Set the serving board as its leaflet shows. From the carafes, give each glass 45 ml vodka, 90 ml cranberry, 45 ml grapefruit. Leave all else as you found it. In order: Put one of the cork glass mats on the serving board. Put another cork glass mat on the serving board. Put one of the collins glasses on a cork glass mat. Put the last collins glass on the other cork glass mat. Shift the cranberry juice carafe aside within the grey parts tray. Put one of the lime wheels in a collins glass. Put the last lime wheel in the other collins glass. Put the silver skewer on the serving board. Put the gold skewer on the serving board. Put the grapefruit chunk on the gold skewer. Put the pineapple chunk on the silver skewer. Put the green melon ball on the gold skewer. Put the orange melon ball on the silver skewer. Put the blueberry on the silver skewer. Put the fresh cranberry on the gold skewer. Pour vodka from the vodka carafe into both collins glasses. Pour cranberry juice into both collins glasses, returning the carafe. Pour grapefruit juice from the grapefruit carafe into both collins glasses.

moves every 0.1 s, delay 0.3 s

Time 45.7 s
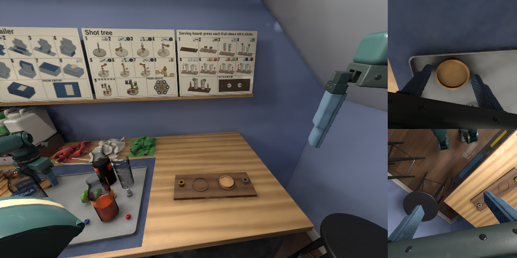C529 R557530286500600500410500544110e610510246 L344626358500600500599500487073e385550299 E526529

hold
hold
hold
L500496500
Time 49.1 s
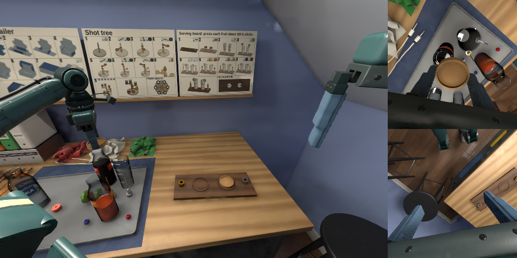C529 R557530286500600500410500544110e610510246 L417574357499600500547500412057e383545295 E526529

L555500499500517499500
L555501499500517499500
L555505499500517500500
L553513500500517500500
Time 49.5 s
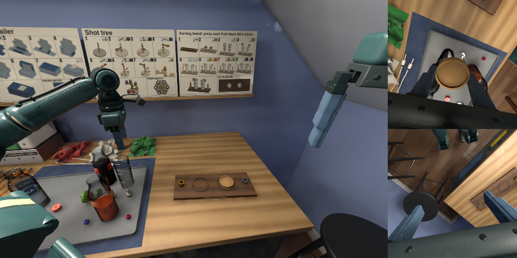C529 R557530286500600500410500544110e610510246 L441574356499600500525500403057e391544307 E526529

L550521500500518499500
L545530500500518499500
L542536500500517500500
L539540500500516500500
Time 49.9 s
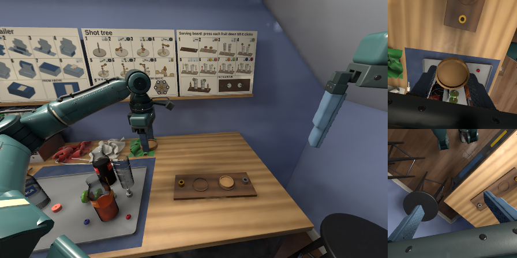C529 R557530286500600500410500544110e610510246 L463576356499600500500500400057e403543318 E526529

L538540501500517499500e526510514
L537540502500517499500
L537540502501517499500
L537540501501516500500
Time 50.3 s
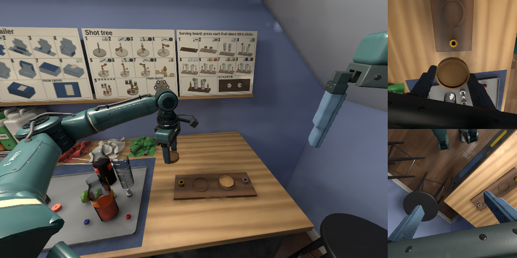C529 R557530286500600500410500544110e610510246 L481590356499600500475499403057e414548326 E526529

L536538501500515500500
L530533501500513500500
L522526500501510499500
L513520499501506499500
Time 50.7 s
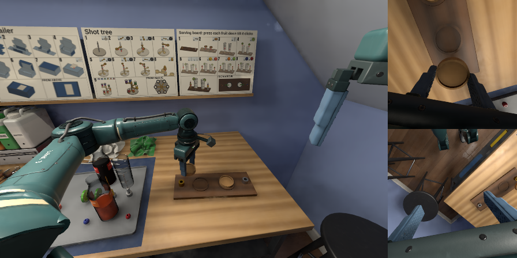C529 R557530286500600500410500544110e610510246 L497606357499600500452500412057e426553331 E526529

L507515499500503500500
L503511500
L501507500
L500504500
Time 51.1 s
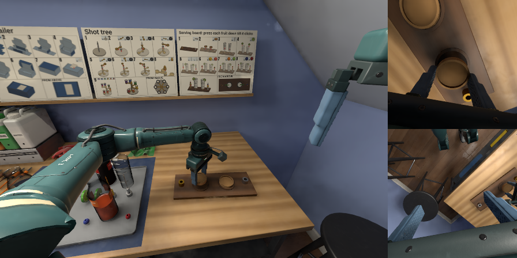C529 R557530286500600500410500544110e610510246 L507618356500600500440500420057e436559333 E526529

hold
hold
hold
L500499499
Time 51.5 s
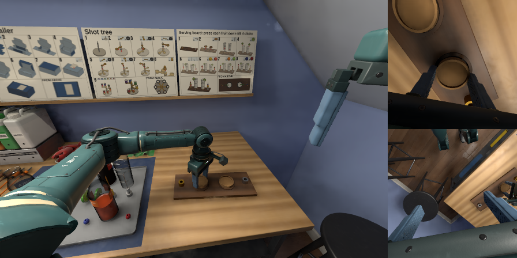C529 R557530286500600500410500544110e610510246 L508622356499600500439499421057e437560333 E526529

L500499498
hold
hold
hold
L499500500
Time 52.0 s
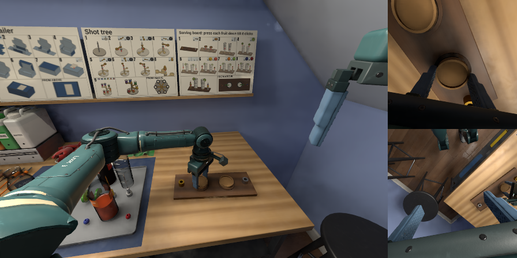C529 R557530286500600500410500544110e610510246 L508621356499600500439500421057e437560333 E526529

hold
L500504500
L500508500
L500507500
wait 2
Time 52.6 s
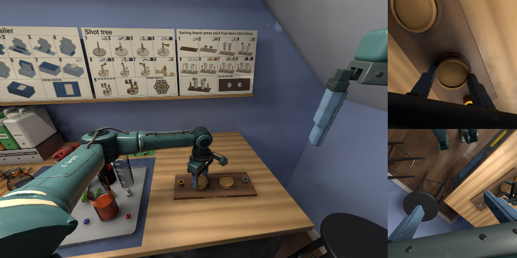C529 R557530286500600500410500544110e610510246 L507622356499600500439500421057e437560333 E526529

hold
L500502500500500500516
hold
hold
hold
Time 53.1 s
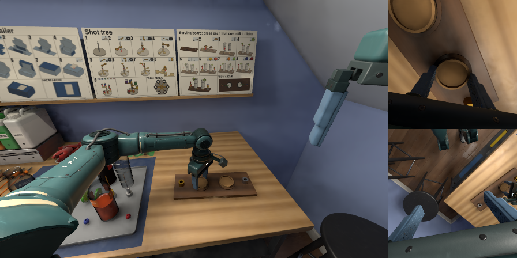C529 R557530286500600500410500544110e610510246 L508623356499600500439499421057e437561333 E526529

hold
hold
L493489501500503500500
L484478501500505500500e483487498
L471470502500509499504e471482495
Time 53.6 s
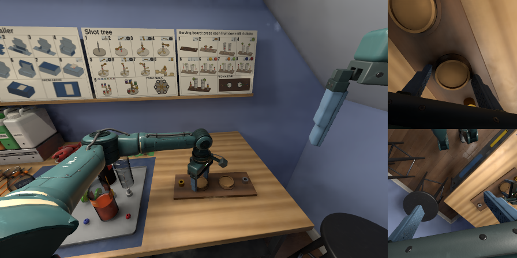C529 R557530286500600500410500544110e610510246 L507624356499600500439499421073e437561333 E526529

L460469501500512500500
L452469501500514500500
L451469502500515500497
L449469502500516500500
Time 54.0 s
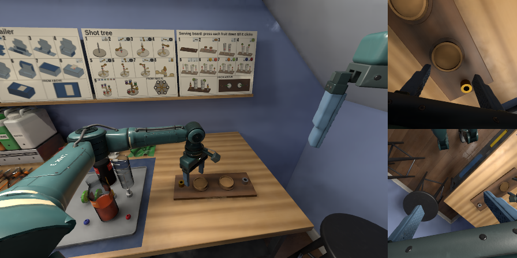C529 R556530286500600500410500544110e610510246 L499615357500600500432500427077e430558332 E526529

L449470501499515501500
L449472501499515501500
L450474501500515500500
L449475501500515500500
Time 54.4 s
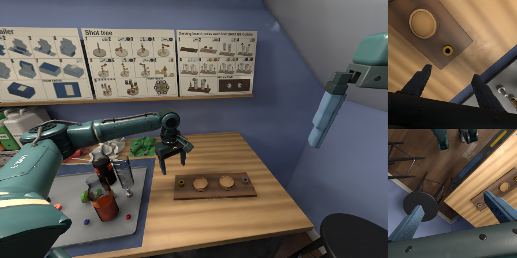C529 R557530286500600500410500544110e610510246 L478602357500600501417501444074e412552325 E526529

L449476501500515501500
L447482501499515501500
L446489501499515501500
L452495501500513500500
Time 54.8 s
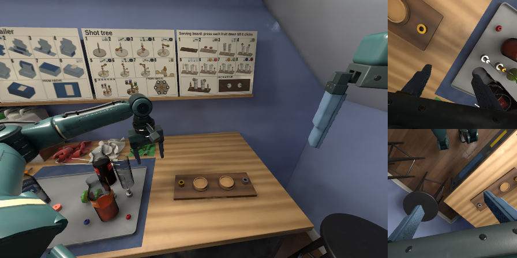C529 R557530286500600500410500544110e611510246 L457591358500600501407501463074e398548315 E526529

L461499501500511500500
L474504501500507500500
L484507500500504501500
L493507500
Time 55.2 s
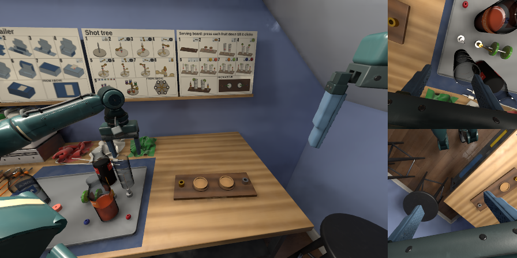C529 R557530286500600500410500544110e611510246 L437587358500600500402501482074e388546303 E526529

L498506500
L500504500500500500500
hold
hold
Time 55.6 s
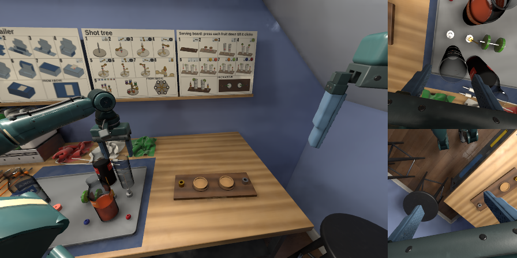C529 R557530286500600500410500544110e611510246 L431589358500600500401500487074e385546299 E526529

L500510499
L500520499
L500525499
L500523500
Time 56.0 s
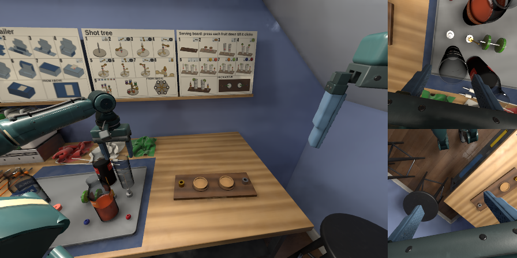C529 R557530286500600500410500544110e610510246 L431590358500600500401500487074e385546299 E526529

L500519500
L500515500
L500510501
L500506501
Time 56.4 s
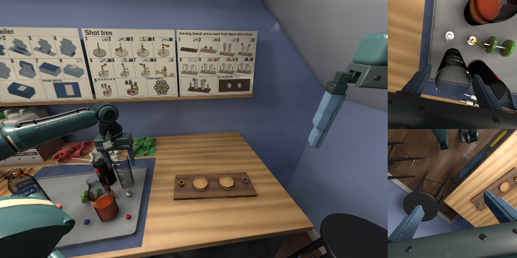C529 R557530286500600500410500544110e610510246 L431600358500600500401500487074e385546298 E526529

L500503500
L500501500
hold
L500500500500500500472
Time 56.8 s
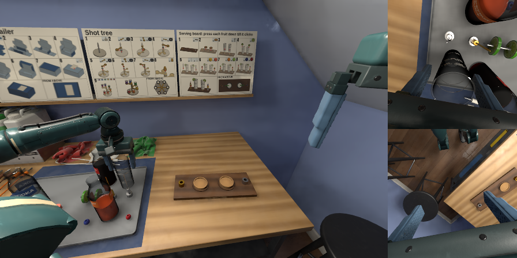C529 R557530286500600500410500544110e610510246 L430604358500600500401500487074e385547298 E526529

hold
hold
hold
hold
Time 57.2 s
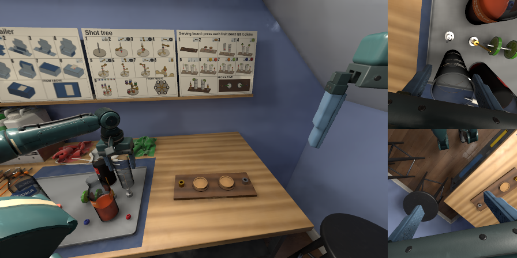C529 R557530286500600500410500544110e610510246 L430604358500600500401500487068e385547298 E526529

hold
L500498500
L499492500
L499486500
L500485500
L500487500
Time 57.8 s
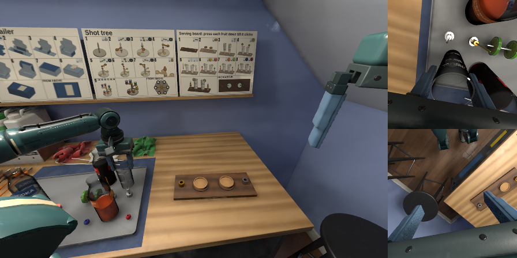C529 R557530286500600500410500544110e611510246 L430604358500600500401500487057e385547298 E526529

L500490500
L500493500
hold
hold
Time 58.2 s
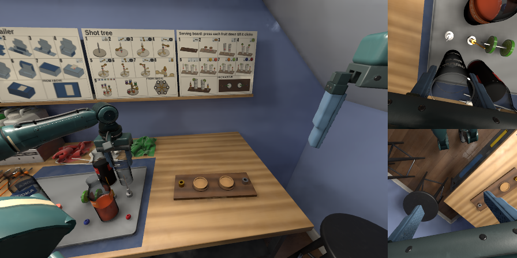C529 R557530286500600500410500544110e610510246 L430599358500600500401500487057e384546298 E526529

L500499500
hold
L502498500
L513494500
L527489500
L540485501
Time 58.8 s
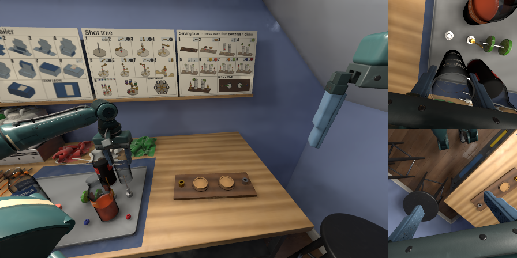C529 R557530286500600500410500544110e610510246 L430597358500600500401500487057e385546298 E526529

Re500501500 L549484501e522498529
L553484500
L554485499
L554488498
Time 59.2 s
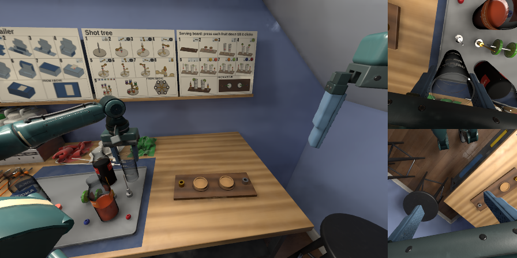C529 R557530286500600500410500544110e611510246 L440593358500600500401500487057e388547304 E526529

L554490499
L554493499
L554496500
L555498500
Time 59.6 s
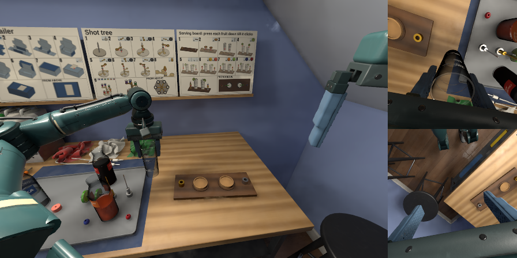C529 R557530286500600500410500544110e610510246 L462587358499600500401500487057e400546317 E526529

L556500501e545497521
L556501501e546497518
L555502501e548497515
L554505500e549499512
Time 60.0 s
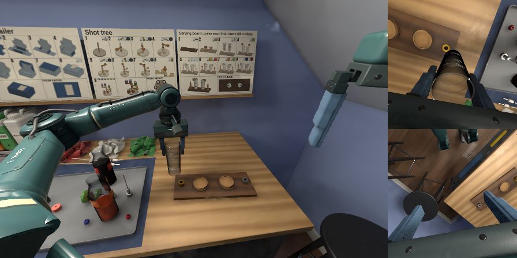C529 R557530286500600500410500544110e610510246 L485586357499600500401499487057e417546328 E526529

L552507500e547501508
L551511499e547503505
L550513499e548504502
L545512499e542502499
